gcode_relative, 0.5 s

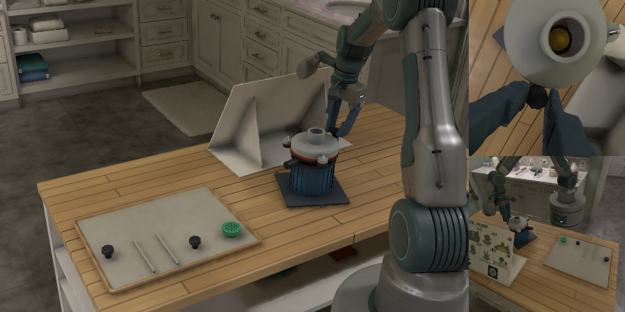R 598 -175 164, 13 5 -99, 94 32 14, 25. Camera -511 624 805, 80 -37 -48, -41 -91 2

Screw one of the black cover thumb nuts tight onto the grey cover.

G91 G1 X-3.4 Y-11.5 Z-0.1 A-0.2 B0.0 C-62.3 S10.8
